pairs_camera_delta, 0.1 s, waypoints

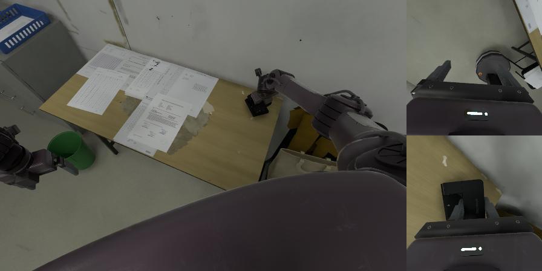R 294 -181 957, 24 5 97, 89 -42 -20, 44. L -443 126 578, 0 49 87, 93 -31 18, 110. Camera 808, 0 -49 -87

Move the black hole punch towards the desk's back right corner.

R: position x=-1 y=-1 z=-1 rotation rx=+0.0 ry=+0.1 rz=+0.6 grip=-13 | L: position x=+0 y=+0 z=+0 rotation rx=+0.1 ry=+0.0 rz=+0.0
